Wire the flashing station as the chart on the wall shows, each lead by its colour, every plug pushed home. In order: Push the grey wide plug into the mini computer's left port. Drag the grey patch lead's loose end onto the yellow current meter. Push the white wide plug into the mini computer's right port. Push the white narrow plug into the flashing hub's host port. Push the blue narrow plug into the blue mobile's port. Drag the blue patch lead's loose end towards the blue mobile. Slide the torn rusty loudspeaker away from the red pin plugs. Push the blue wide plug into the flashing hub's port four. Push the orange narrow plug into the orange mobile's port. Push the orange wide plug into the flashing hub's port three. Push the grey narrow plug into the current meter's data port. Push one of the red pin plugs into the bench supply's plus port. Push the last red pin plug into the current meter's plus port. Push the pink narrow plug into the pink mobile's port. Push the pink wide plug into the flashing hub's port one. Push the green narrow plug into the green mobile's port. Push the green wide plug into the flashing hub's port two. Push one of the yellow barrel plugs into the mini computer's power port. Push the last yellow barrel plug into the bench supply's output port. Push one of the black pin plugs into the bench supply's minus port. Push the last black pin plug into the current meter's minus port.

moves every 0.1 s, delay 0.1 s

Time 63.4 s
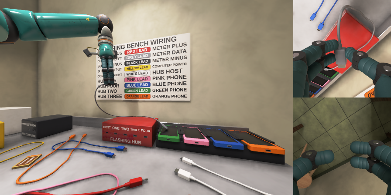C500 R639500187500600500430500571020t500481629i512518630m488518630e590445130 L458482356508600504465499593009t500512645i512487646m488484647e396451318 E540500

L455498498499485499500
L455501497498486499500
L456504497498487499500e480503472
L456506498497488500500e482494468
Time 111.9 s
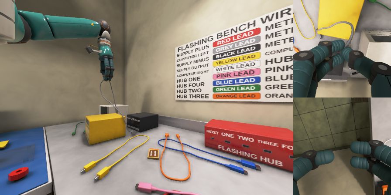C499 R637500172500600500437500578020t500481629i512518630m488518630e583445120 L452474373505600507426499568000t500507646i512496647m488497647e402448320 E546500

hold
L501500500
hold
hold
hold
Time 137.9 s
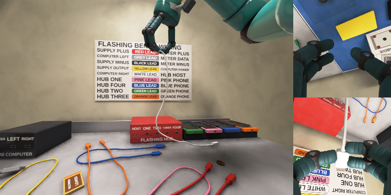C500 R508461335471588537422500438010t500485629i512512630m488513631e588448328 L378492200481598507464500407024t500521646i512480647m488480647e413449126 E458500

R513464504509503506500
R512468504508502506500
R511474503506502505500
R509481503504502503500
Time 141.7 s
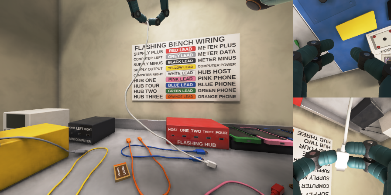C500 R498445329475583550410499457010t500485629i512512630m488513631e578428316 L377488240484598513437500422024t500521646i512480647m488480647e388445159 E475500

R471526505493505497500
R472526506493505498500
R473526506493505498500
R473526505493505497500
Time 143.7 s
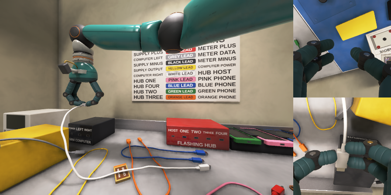C500 R446510340499600505400499506010t500485629i512512630m488513631e519457322 L377489240484598513437500422024t500521646i512480647m488480647e388445158 E475500

R491525503499502500500
R495518502
R497511501
hold
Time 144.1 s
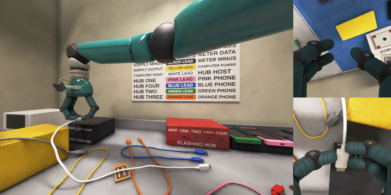C500 R442521342500600503401500510010t500485629i512512630m488513631e514465320 L377489240484598513437500422024t500521646i512480647m488480647e388445158 E475500

hold
hold
hold
R499508499
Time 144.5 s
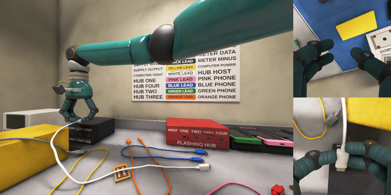C500 R442522342500600503401499510010t500485629i512512630m488513631e514465320 L377489240484598513437500422024t500521646i512480647m488480647e388445158 E475500

R499517498499501500500
R500524497
R500525497
R500521498
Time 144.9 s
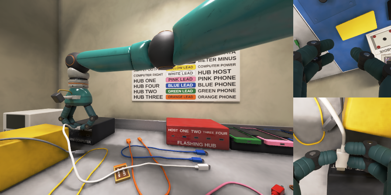C500 R441529341500600502401500511010t500485629i512511629m488513631e513469320 L377489240484598513437500422024t500521646i512480647m488480647e388445158 E475500

R499516499
R498512500500500501500
R499510501
R500506501
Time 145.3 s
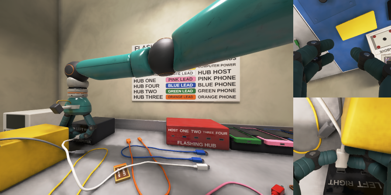C500 R441537341499600502401499511010t500485629i512511629m488513631e513474320 L377489240484598513437500422024t500521646i512480647m488480647e388445158 E475500

hold
hold
R499502501
R498505503
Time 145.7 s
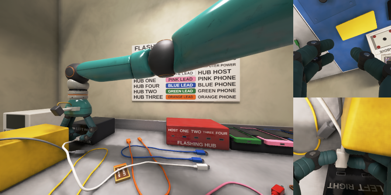C500 R441537341499600502401499511010t500485629i512511629m488513631e513474320 L377489240484598513437500422024t500521646i512480647m488480647e388445158 E475500

R499504505
R501501506
hold
hold
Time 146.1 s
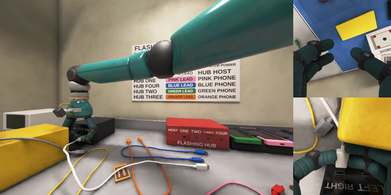C500 R441538343499600502401499511010t500485629i512511629m488513631e512475320 L377489240484598513437500422024t500521646i512480647m488480647e388445158 E475500

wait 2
R501500501
R501500502
R500500503
R500500503
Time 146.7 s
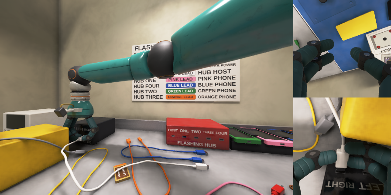C500 R441538344499600502401499511010t500485629i512511629m488513631e513475320 L377489240484598513437500422024t500521646i512480647m488480647e388445158 E475500

R500500503
R501500504
R501500504
R501500505
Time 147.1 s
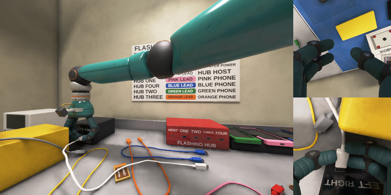C500 R441538344499600502401499511010t500485629i512511630m488513631e512475320 L377489240484598513437500422024t500521646i512480647m488480647e388445158 E475500

hold
R501500503
hold
hold
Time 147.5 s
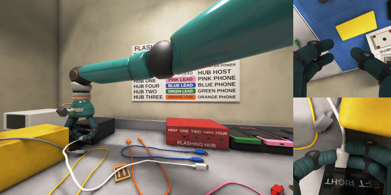C500 R441538345499600502401499511010t500485629i512511630m488513631e512475320 L377489240484598513437500422024t500521646i512480647m488480647e388445159 E475500

R501500505
R502500506
R502500507
R502500508
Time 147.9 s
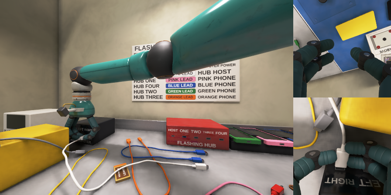C500 R441538345499600502401499511010t500485629i512511630m488513631e512475320 L377489240484598513437500422024t500521646i512480647m488480647e388445159 E475500

R502500508
R503500509
R503500510
R503501510
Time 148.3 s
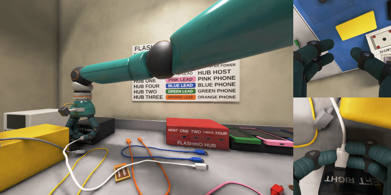C500 R442538346499600502401499510010t500485629i512512630m488513630e512475320 L377489240484598513437500422024t500521646i512480647m488480647e388445159 E475500

hold
hold
R503501509
R503501510
hold
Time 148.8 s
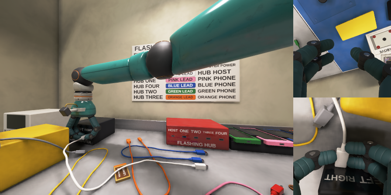C500 R442539347499600502401499510010t500485629i512512630m488513630e512475319 L377489240484598513437500422024t500521646i512480647m488480647e388445159 E475500

hold
hold
R501500505
R500500502
R500500499
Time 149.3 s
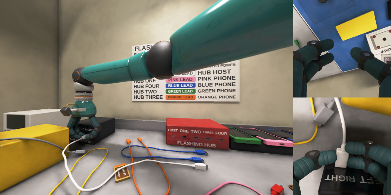C500 R442539347499600502401499510010t500485629i512511630m488513630e512475319 L377489240484598513437500422024t500521646i512480647m488480647e388445159 E475500

R499499497
hold
hold
R499500499t500508496i500495498m500493497
R500500500t500504497i500498499m500496498
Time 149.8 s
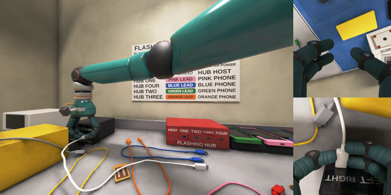C500 R442538347499600502401499511010t500485629i512511630m488513631e512475319 L377489240484598513437500422024t500521646i512480647m488480647e388445158 E475500

Rt500498499i500504500m500503499
Rt500494501i500509501m500507500
Rt500493501i500509501m500507500
R500500500i500507501m500506501
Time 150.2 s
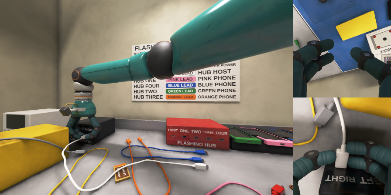C500 R442538347499600502401499511018t500482629i512516630m488517630e512475319 L377489240484598513437500422024t500521646i512480647m488480647e388445158 E475500

Rt500498500i500503500m500503500
Rm500501500
hold
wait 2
R500497500
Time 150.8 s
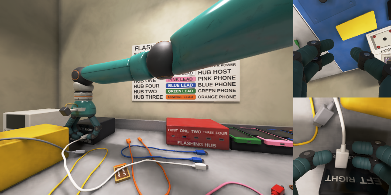C500 R442538347499600502401499511025t500478630i512521630m488521631e512475319 L377489240484598513437500422024t500521646i512480647m488480647e388445158 E475500

R500492499
R500486498
R500481497
R499478497
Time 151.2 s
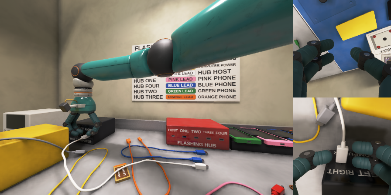C500 R442533346499600502401499511025t500478630i512521630m488521631e513472320 L377489240484598513437500422024t500521646i512480647m488480647e388445158 E475500

R499476498
R499473498e498482499
R500472498
R501478498
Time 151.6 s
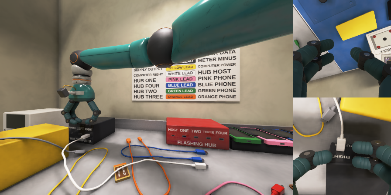C500 R441521345499600502401499511025t500478630i512521630m488521631e513465320 L377488240484598513437500422024t500521646i512480647m488480647e388445159 E475500

R500485499
R500494499
R499498500
hold
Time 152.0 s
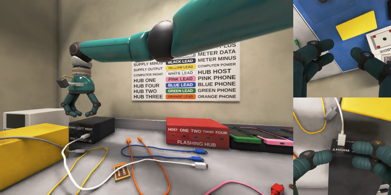C500 R441517345499600502401499511025t500478630i512521630m488521631e513463319 L377488240484598513437500422024t500521646i512480647m488480647e388445159 E475500

hold
R503499498500502500500
R507498496500504500500
R514497494499508500500
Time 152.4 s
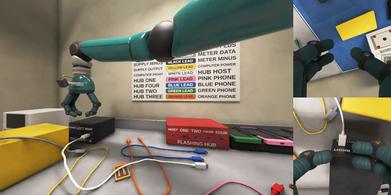C500 R442517344499600502401499513025t500478630i512521630m488521631e513463320 L377488240484598513437500422024t500521646i512480647m488480647e388445159 E475500

R521496492499511500500
R528494489500514500500
R531493487499517500500
R532493487499518500500e534491511
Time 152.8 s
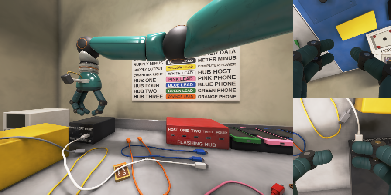C500 R454514339499600502406498534025t500478630i512521630m488521631e528461327 L377488240484598513437500422024t500521646i512480647m488480647e388445158 E475500

R532493488499518499500
R531493489499518499500
R532495489499518500500
R533494489499518500500
